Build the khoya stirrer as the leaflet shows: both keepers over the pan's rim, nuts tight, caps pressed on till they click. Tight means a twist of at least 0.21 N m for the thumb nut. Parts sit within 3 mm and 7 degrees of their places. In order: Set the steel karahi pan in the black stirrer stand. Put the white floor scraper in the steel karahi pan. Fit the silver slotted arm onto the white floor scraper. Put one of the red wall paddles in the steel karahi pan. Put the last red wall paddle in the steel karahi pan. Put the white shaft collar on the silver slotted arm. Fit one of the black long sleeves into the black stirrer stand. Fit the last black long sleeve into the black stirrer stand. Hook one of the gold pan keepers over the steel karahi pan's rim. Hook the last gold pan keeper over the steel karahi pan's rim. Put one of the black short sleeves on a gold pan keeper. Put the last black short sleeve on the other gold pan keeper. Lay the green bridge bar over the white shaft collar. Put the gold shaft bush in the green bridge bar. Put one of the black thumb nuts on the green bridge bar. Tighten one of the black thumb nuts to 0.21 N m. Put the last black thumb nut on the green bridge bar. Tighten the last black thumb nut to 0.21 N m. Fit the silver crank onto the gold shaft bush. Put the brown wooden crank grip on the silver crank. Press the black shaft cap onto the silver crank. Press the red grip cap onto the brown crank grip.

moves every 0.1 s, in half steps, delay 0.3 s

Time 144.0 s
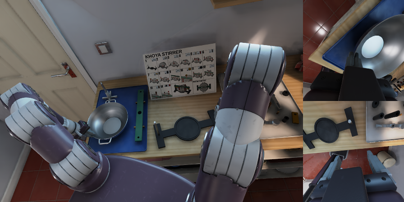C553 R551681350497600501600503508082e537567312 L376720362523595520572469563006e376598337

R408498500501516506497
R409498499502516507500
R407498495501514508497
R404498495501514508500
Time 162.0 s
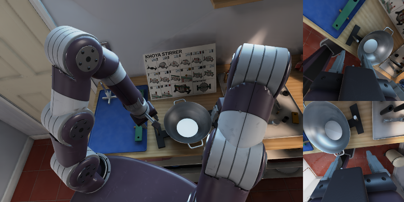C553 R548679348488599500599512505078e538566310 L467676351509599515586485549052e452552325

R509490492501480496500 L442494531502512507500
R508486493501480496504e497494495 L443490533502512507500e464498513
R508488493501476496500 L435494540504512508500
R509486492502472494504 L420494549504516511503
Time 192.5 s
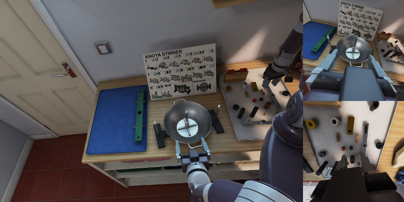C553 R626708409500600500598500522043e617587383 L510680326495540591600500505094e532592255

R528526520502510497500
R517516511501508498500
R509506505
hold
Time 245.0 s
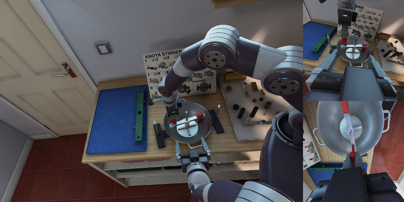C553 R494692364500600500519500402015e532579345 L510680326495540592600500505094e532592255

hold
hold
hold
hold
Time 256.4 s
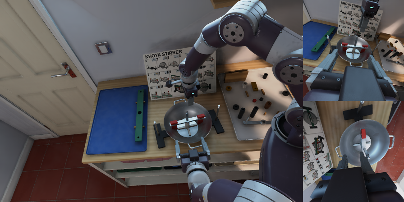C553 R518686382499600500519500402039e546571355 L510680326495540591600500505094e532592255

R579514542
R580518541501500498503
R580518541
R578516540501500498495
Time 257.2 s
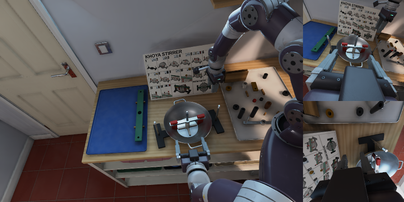C553 R550691403499600500519500402037e564573370 L510680326495540591600500505094e532592255

R578520540
R578518540
R580518538
R580518538
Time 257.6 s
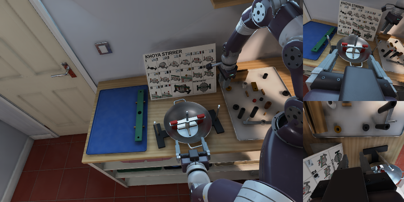C553 R567696411500600500519500402037e574577377 L510680326495540591600500505094e532592255

R580518541
R579520542
R576520540
R571520536
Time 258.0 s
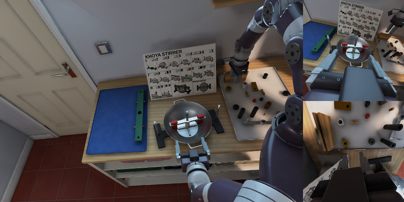C553 R584700420500600500519500402037e585582382 L510680326495540591600500505094e532592255

R559526529
R544534525
R529540518
R518542512
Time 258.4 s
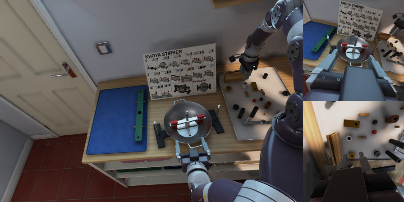C553 R599705428500600500519500402037e595590387 L510680326495540591600500505094e532592255

R511538509
R508532506
R506522502
R506514499
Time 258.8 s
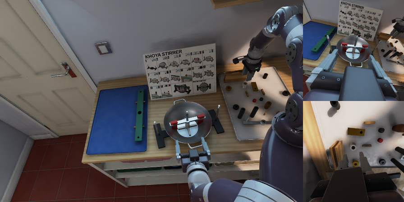C553 R605714432500600500519500402037e600600390 L510680326495540591600500505094e532592255

R503506500
hold
hold
hold
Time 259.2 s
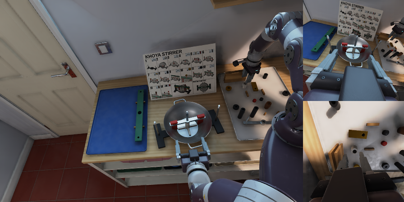C553 R606719433500600500519500402037e601605391 L510680326495540591600500505094e532592255

hold
R501500496500500500503
R501504493500500500497
R502512491
R502518491
R502522494
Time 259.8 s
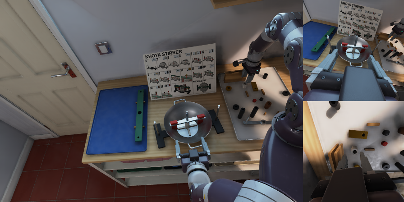C553 R606719433500600500519500402040e601606391 L510680326495540591600500505094e532592255

R502524494502500501504
R501524496
R501524498
R501524498
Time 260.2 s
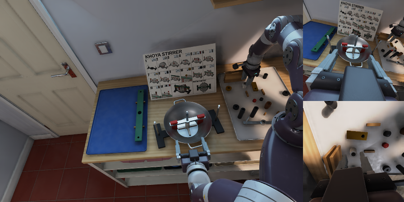C553 R606724432500600500519500402036e601609392 L510680326495540591600500505094e532592255

R500520497
R500514497
R500508497
R501502498
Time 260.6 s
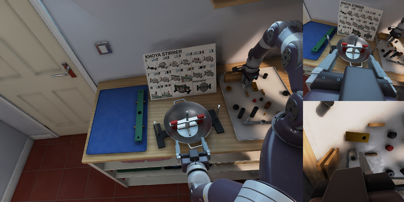C553 R606729431500600500519500402034e601614392 L510680326495540591600500505094e532592255

hold
hold
hold
hold
hold
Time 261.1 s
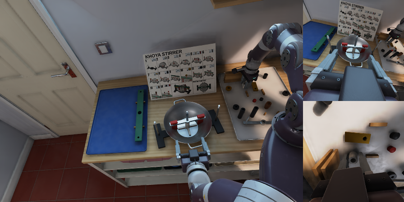C553 R606731432500600501519501402034e601616392 L510680326495540591600500505094e532592255

R498498499
hold
hold
hold
R500498497500500500466
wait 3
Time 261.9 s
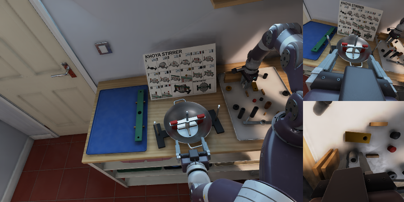C553 R606731432500600501519501402034e601616392 L510680326495540591600500505094e532592255

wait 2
R501492498
R501484498
R500474497
R500466497
R501458496
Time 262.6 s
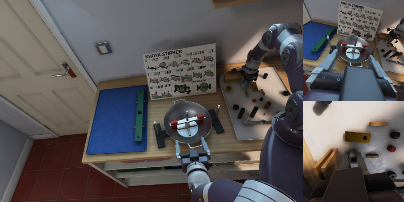C553 R606731432500600500519501402023e601616392 L510680326495540591600500505094e532592255

R499452494
R490448490
R481444482
R470444471
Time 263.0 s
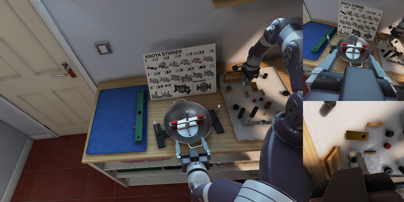C553 R606724431500600501519501402023e601609392 L510680326495540591600500505094e532592255

R459442462
R448442459
R441442455
R441442455
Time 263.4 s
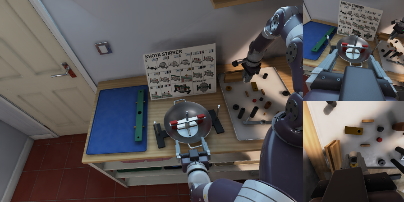C553 R602713428500600501519501402023e599597389 L510680326495540591600500505094e532592255

R444442455
R443444452
R442446454
R438454453
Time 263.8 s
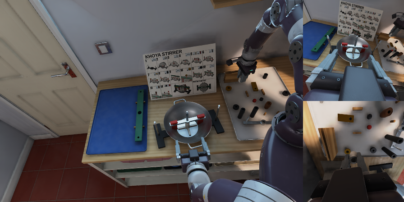C553 R590701419500600501519501402023e591583383 L510680326495540591600500505094e532592255

R433464452
R429474451
R426482451
R425486450
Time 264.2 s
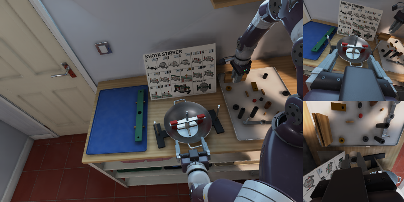C553 R578690410500600501519501402023e583572375 L510680326495540591600500505094e532592255

R425486450
R423486452
R422488450
R423488449
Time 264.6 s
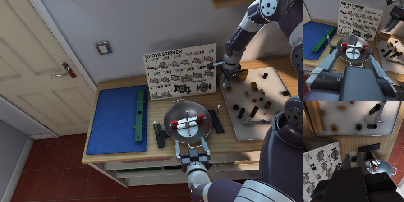C553 R563686400500600501519501402023e573567368 L510680326495540591600500506094e532592255

R423488449
R420488449
R420488449
R425490453
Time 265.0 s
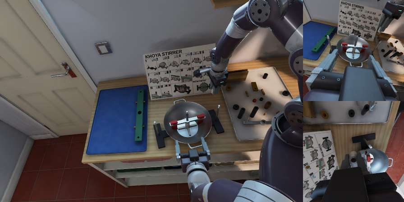C553 R546683390500600501519501402023e564565360 L510680326495540591600500506094e532592255

R429494454
R435498456
R443502459
R452504464
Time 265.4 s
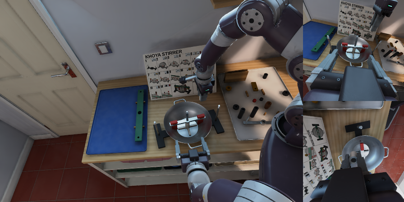C553 R530681380500600501519501402023e555564353 L510680326495540591600500506094e532592255

R458504469
R467506474
R475508477
R484506485
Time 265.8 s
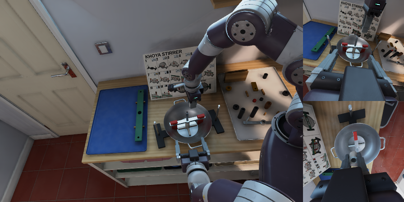C553 R517682372500600501519501402023e548566348 L510680326495540591600500506094e532592255

R493506492
R498506496
R500504497
hold
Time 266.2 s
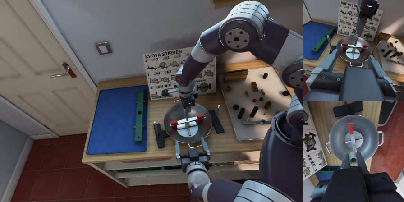C553 R511684368500600501519501402023e544568346 L510680326495540591600500506094e532592255

hold
hold
hold
R504498498
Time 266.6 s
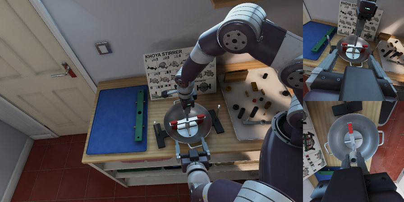C553 R511685367500600500519500402023e543569346 L510680326495540591600500505094e532592255

R507500498
R507502498
R504502498
R504504498
R502504497
R502506497
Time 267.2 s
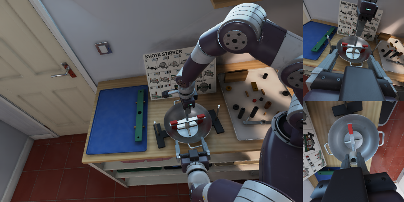C553 R512685367500600500519500402023e543569347 L510680326495540591600500505094e532592255

R502506497
R502504497
R501502498
hold
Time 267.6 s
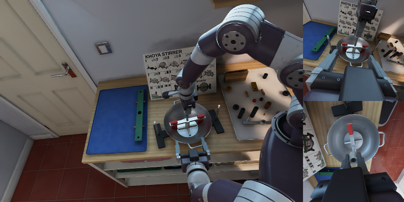C553 R512687367500600500519500402023e543570347 L510680326495540591600500505094e532592255

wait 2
R501500496
hold
R501502498
R501504498
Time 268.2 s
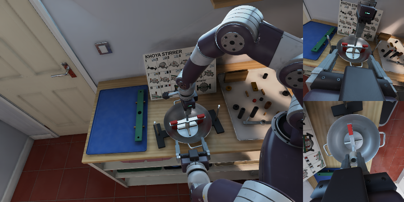C553 R512688367500600500519500402023e542571347 L510680326495540591600500505094e532592255

R501506498
R501506498
R502504497
hold
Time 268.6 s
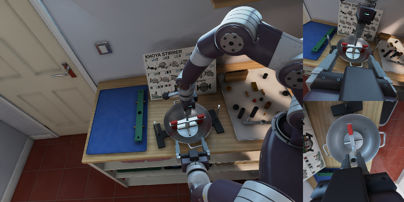C553 R512689367500600500519500402023e542571347 L510680326495540591600500505094e532592255

R502500497
hold
hold
hold
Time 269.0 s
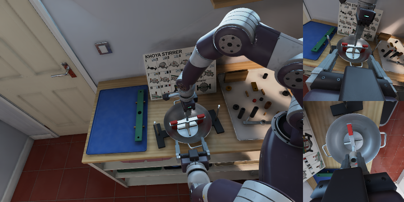C553 R512690367500600500519501402023e541572348 L510680326495540591600500505094e532592255

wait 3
R502498497
hold
hold
R502502497
R502506497
R502514497
R502522497
R501528498
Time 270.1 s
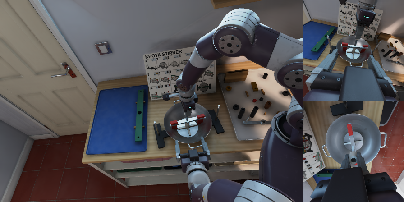C553 R512691367500600500519501402023e541572348 L510680326495540591600500505094e532592255

R503532500
R503534500
R501532498
R500528497
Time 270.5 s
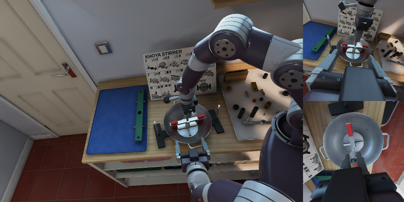C553 R512696367500600500519500402023e539576349 L510680326495540591600500505094e532592255

R500526497
R501520498
R500514500
R501508498
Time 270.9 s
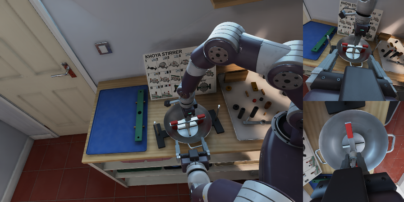C553 R512703367500600500519500402023e537582351 L510680326495540591600500505094e532592255

R501506498
hold
R500500497
hold
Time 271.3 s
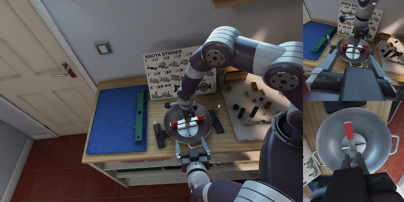C553 R512707367500600500519500402023e535585352 L510680326495540591600500505094e532592255

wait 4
R500500497
R498500496
hold
hold
hold
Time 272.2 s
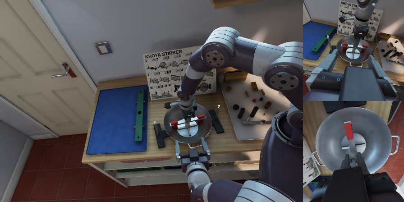C553 R512707367500600501519501402023e535586352 L510680326495540591600500505094e532592255

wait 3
R498494496500500500514
R498486496500500500510
R498472496
R500456497
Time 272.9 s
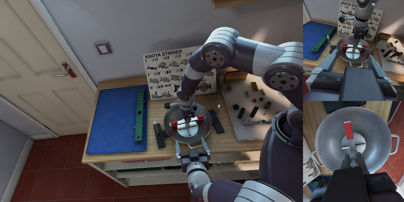C553 R511707367500600500519500402024e535586352 L510680326495540591600500505094e532592255

R502444497500500500506
R501436498
R501436496
R500438497
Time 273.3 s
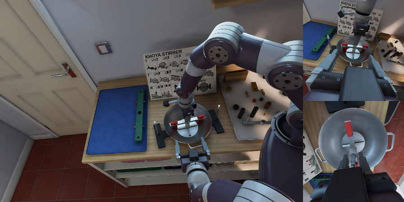C553 R511700367500600501519501402034e536581350 L510680326495540591600500505094e532592255

R500450500500500500500
R503464500
R503478500
R501490498
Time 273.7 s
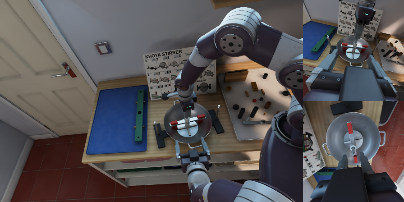C553 R511687367500600501519501402039e542571347 L510680326495540592600500505094e532592255

hold
hold
R511498499
R526500500
R545500505
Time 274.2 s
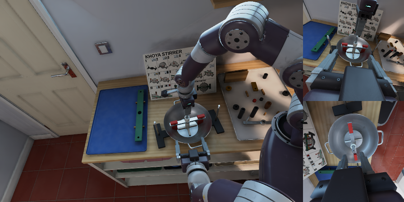C553 R511683367500600501519501402039e544568346 L510680326495540591600500505094e532592255

R562498509500500500503
R579498510
R591498511500500500495
R594500511
